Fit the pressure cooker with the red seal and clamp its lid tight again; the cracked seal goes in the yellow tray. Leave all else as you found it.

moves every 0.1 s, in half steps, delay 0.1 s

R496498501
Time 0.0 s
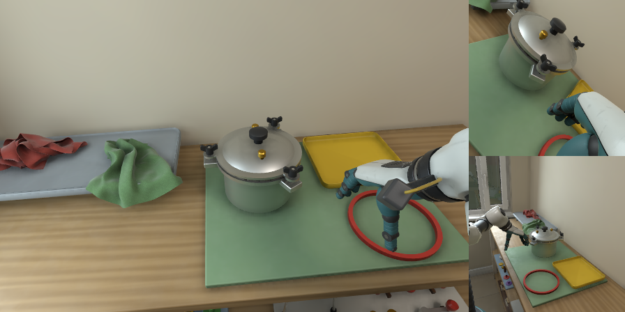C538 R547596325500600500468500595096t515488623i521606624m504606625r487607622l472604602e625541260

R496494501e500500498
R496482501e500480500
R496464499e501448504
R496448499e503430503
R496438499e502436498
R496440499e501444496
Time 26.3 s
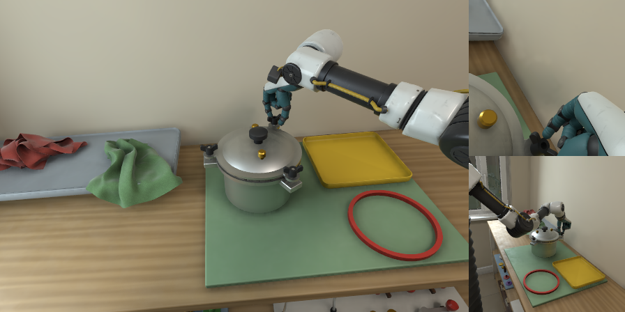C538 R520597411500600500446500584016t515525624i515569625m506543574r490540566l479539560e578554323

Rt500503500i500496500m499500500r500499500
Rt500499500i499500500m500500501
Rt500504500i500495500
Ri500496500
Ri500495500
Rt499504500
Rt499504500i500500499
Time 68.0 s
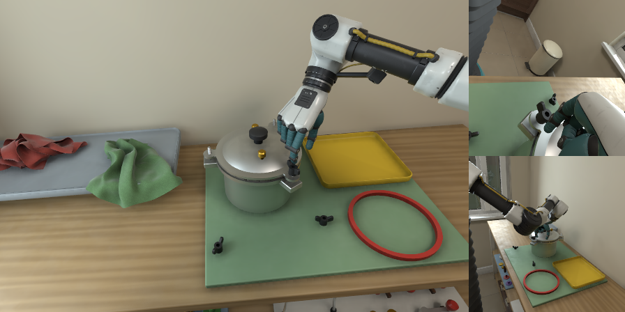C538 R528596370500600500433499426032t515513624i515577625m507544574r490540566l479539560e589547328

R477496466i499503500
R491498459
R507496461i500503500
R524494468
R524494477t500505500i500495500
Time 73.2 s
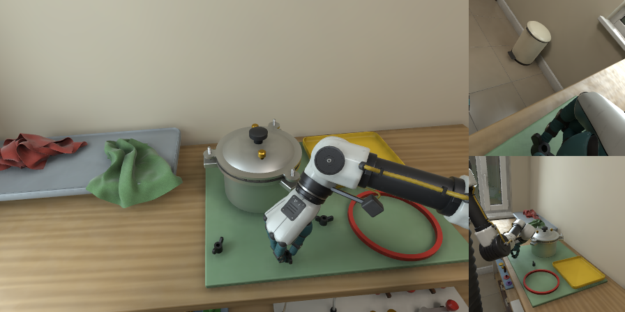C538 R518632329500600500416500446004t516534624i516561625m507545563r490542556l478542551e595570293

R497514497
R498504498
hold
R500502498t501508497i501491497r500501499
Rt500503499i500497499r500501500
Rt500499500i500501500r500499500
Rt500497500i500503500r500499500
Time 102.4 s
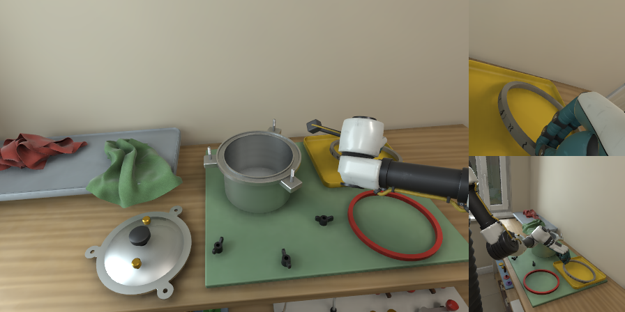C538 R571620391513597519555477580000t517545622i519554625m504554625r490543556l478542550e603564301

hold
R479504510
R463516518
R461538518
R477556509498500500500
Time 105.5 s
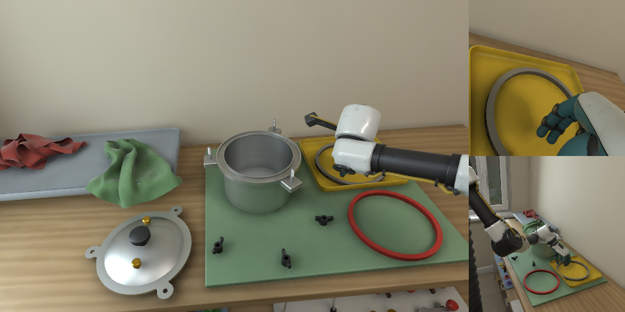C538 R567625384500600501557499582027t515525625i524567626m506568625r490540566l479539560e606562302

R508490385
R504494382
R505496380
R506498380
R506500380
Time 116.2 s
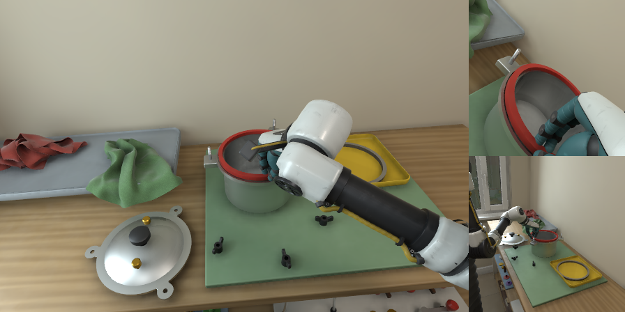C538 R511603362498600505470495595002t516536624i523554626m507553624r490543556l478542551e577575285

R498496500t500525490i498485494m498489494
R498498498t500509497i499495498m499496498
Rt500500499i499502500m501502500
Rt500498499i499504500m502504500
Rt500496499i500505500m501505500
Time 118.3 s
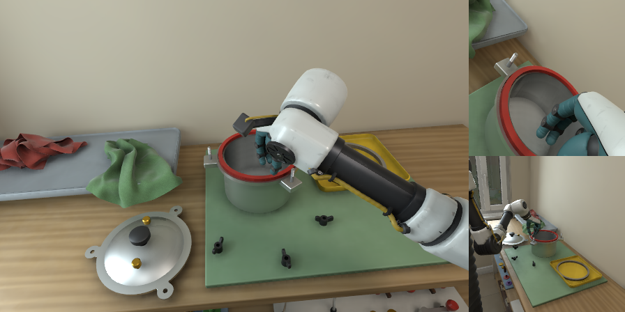C538 R511597362500600500470500595022t515528624i524566625m507565625r490540566l479539559e576575288

R476494490500490500500t500494500i500506500m500506500
R451490483500478500500t500482500i500518500m500518500
R419488476500468500500t500480500i500520500m500520500
R406490473500462500500
R400496469500458500500
R403504468500456500500
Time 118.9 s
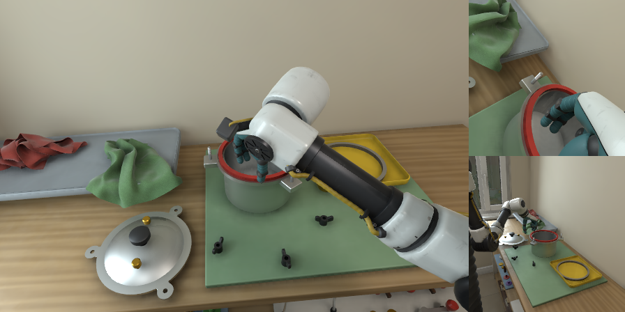C538 R496595358500600500451500587062t515509624i524586626m507586625r490540566l479539559e561575285

R409512467500456500500
R411516468500458502500
R409524467500456502500
R411532470500458502500
R412538472500458500500
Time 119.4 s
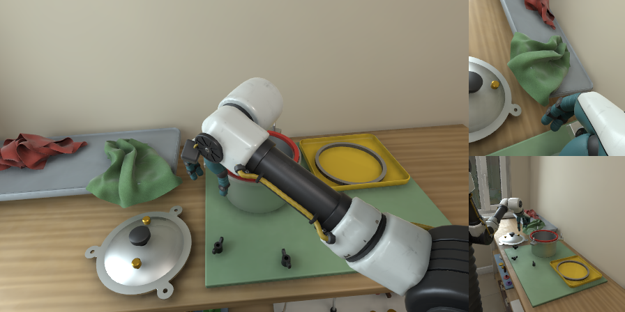C538 R473600350500600500421500562064t515507624i524586625m507586625r490540566l479539559e547572282

R412540470500458500500
R409540469500456502500
R406538471502456502500
R406530473502458502500
R412522474502460502500
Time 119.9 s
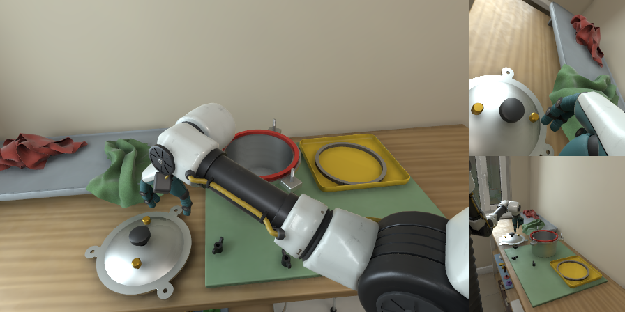C538 R451610344500600500405500531064t515507624i524586625m507586625r490540566l479539559e533565285

R427516477500466502500
R447514482500474500500
R470508487500486500500
hold
hold
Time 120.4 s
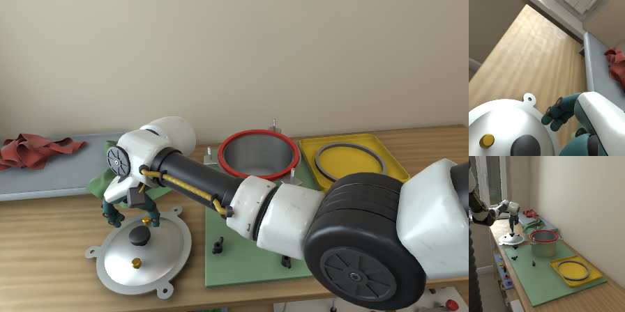C538 R439614340501600500401500513064t515507624i524586625m507586625r490540566l479539559e524557288

hold
hold
hold
R498512498
R497526497
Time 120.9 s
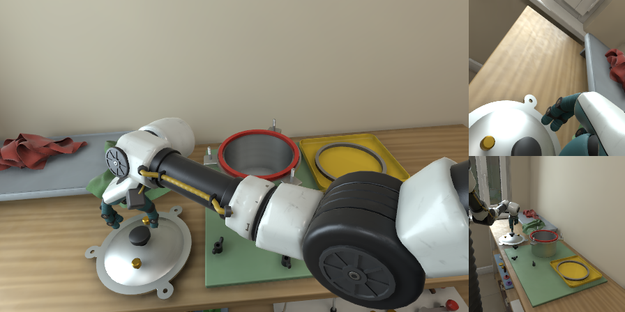C538 R439614340500600500401500513064t515507624i524586625m507586625r490540566l479539559e524557288

R497534495
R499532496
R501530496
R503526497
R503516497
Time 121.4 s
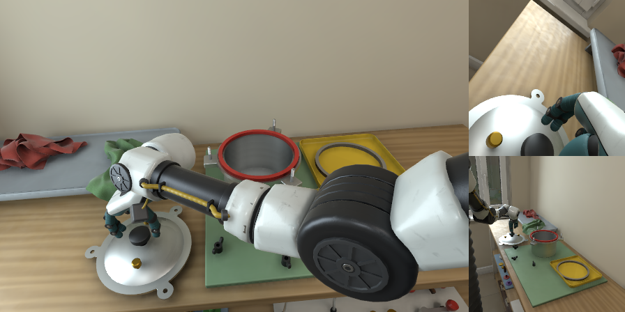C538 R439623340500600500401500513064t515507624i524586625m507586625r490540566l479539559e522556290

R501504496
hold
hold
Rt500513500i500489500m499488500
Ri500488500
Rt500513500i500489500m500488500
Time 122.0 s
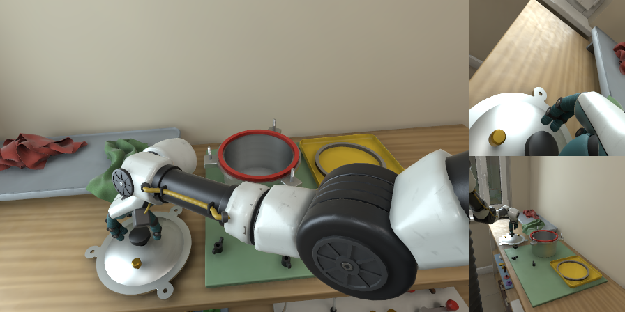C538 R439623340500600500401500513046t515516624i524578626m506578625r490540566l479539559e522556290

Rt500510500i500489500m500490500
Rt501506499i500496499m500498499r500500499
Rt502520495i499492498m500492497r500500497l500500498
Rt503533488i498486495m499486494
R500496498t504535488i498484496m499484495r500500497l500500497
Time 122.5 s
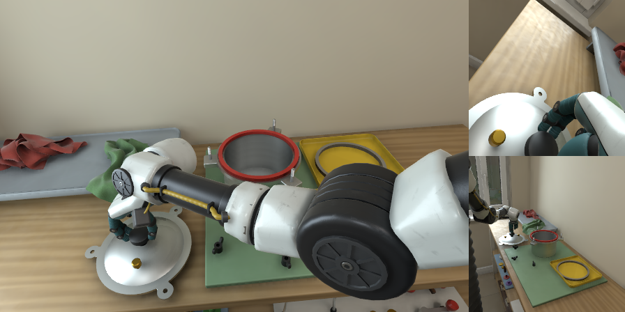C538 R439624340500600500401500513037t515521624i524572625m506573625r490540564l479539558e522556290

Rt503533489i498482496m500482495r500500497
Rt503527492i498485497m500485496r500500497l501501498
R498490498t502526492i498486497m500486496r500500497l501501498
R498480498t502525493i498488497m500488496r500500497l500501498
R498470500t502523493i499489497l500500498
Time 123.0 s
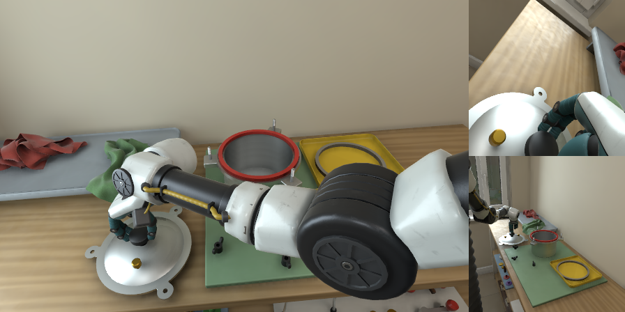C538 R439623340500600500401500513036t515521624i524572625m506572625r490540560l479540555e523556289

R498458502t502525493i499487497m500487496r500501497l500500498
R500452500t502528492i498486497m500486496l500501498
R502446498t503530490i498485496m500485494
R501452496r500501499l500501499
R500466498t502529491m500485494
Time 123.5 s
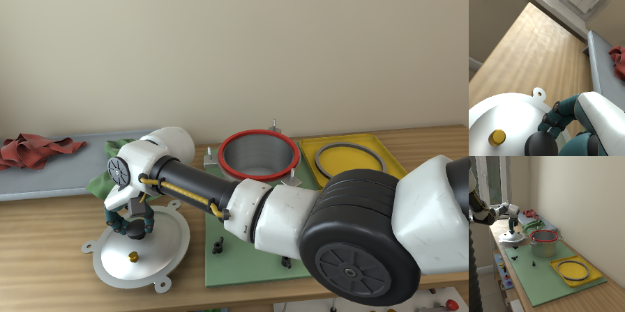C538 R439616340500600500401500513036t515521624i524572625m506573625r490541557l478541552e524558288

Ri498486496m499486495r499502499
hold
hold
Rt503528492i498487497m500486495
hold
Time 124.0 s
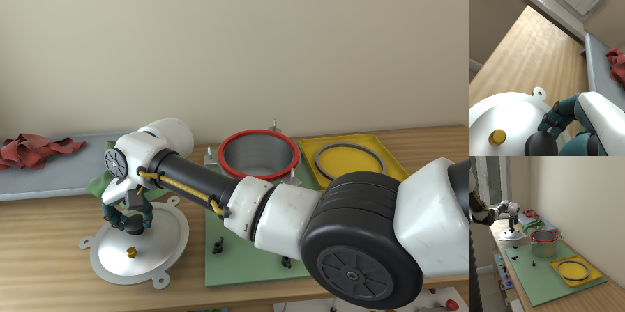C538 R439614340500600500401500513035t515521624i524571625m505572625r490543556l478542551e524558288

hold
R501488496
hold
Rt502527492
hold
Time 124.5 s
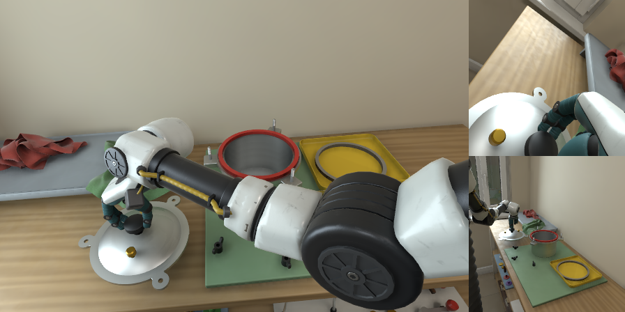C538 R439613340500600500401500513036t515521624i524572625m506572625r490543556l478542551e524558288

hold
R510472502
R519450506500498500500
R531424517
R538410521
R543396526
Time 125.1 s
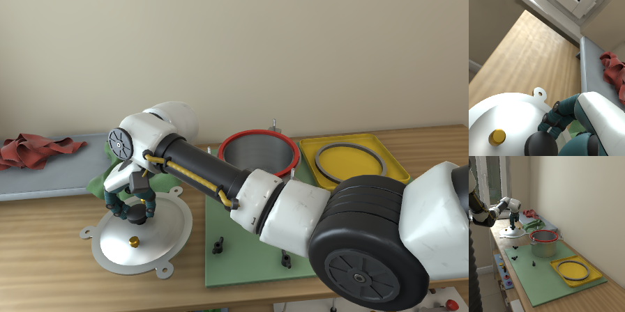C538 R444603343500600500401500512036t515521624i524572625m506572625r490543556l478542551e527560289

R546386531
R554388535500498500500
R563394541
R574412543
R583432550
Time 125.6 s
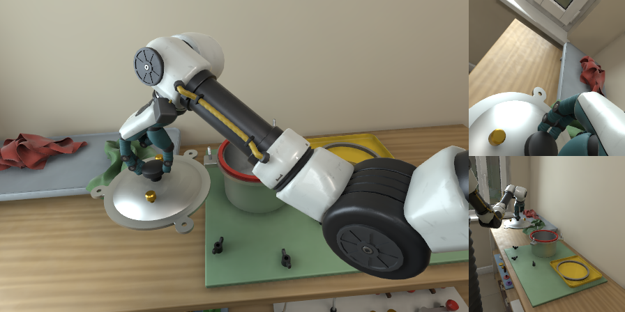C538 R459579353500600500401499511036t515521624i524572625m506572625r490543556l478542551e534560298

R590454555
R593470560
R596480565500498500500
R598488565
R602492564
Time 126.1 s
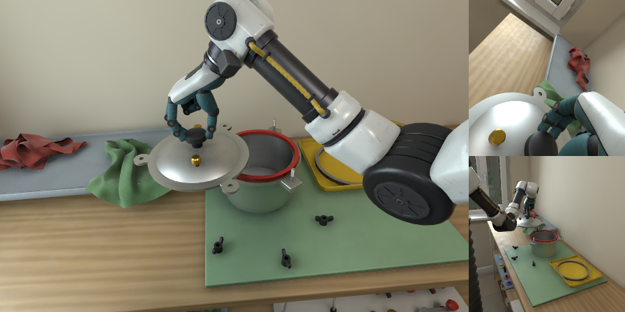C538 R478575366500600500401500511036t515521624i524572625m506572625r490543556l478542551e554559314

R601494560
R601494560t501527492
R597496559
R585502552
R565510539500498500500
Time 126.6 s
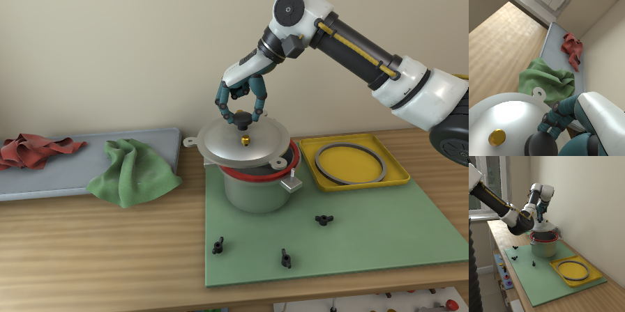C538 R503577382500600500401500510036t514521624i524572625m506572625r490543556l478542551e580551326

R540522523
R520528511
R506520501
hold
hold
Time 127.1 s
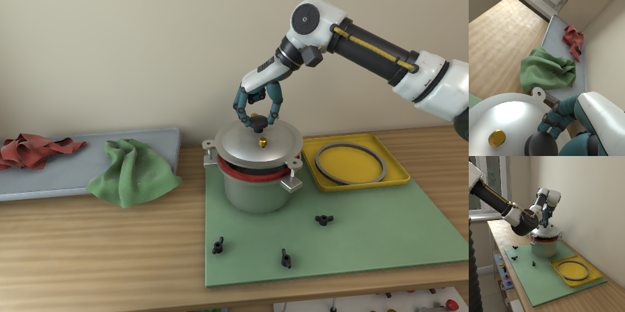C538 R507583385500600500400500510035t514521624i524572625m506572625r490543556l478542551e584549327

hold
R502492492500504500500
R500496490500506500500
R499502487
R498504491
